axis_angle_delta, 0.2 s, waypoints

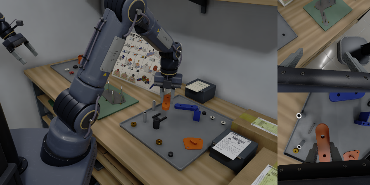R 322 -506 116, 0 0 -100, -18 -98 0, 30. L 538 171 225, -2 -57 -82, -100 4 0, 110. Base. Camera -522 -411 607, 88 3 -47, 3 -100 0

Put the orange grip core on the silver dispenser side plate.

right position: 1.7 4.0 1.9; rotation: 0.00 0.01 -1.00 6.3; gripper: 2.0
base: 0.0 0.0 0.0
